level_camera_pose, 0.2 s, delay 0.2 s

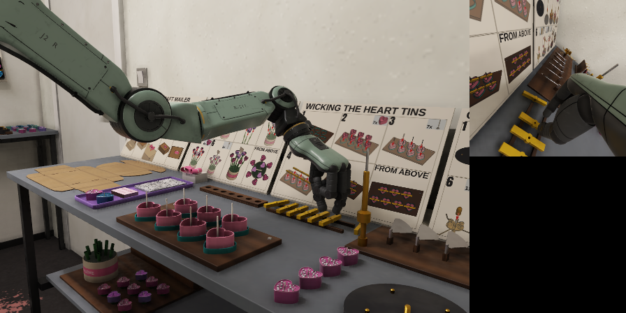R 213 279 876, 4 100 -5, 70 -6 -71, 4, tips 19 39 149, 21 73 151, 8 53 89, -13 49 80. Base. Camera 329, 0 19 98, 100 0 0
R553570469504600495570494429004t500500500i500500500m500500500r500500500 B500500500

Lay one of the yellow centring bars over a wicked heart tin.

R553572469504600495570494429005
